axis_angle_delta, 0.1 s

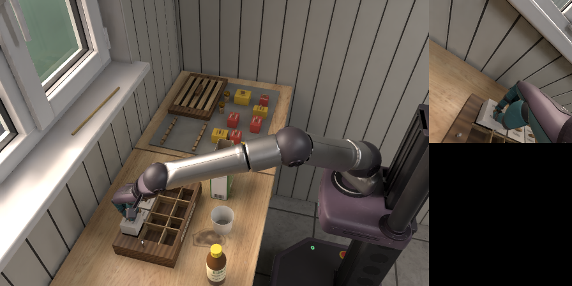R 716 329 124, 1 0 -100, 100 -8 1, 0, tips 15 35 125, 17 51 125, 7 45 63, -10 43 56, -22 42 51. Base. Camera 284 886 1052, 20 -70 -69, -96 -27 -1

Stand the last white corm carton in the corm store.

position: 0.1 0.0 -1.0; rotation: 0.02 -0.05 -1.00 1.4; gripper: 0.1; thumb: 0.3 1.5 -0.5; index: 0.1 -0.7 -0.3; middle: 0.0 0.0 0.0; ring: 0.0 -0.1 0.0; little: 0.0 0.0 0.0
base: 0.0 0.0 0.0
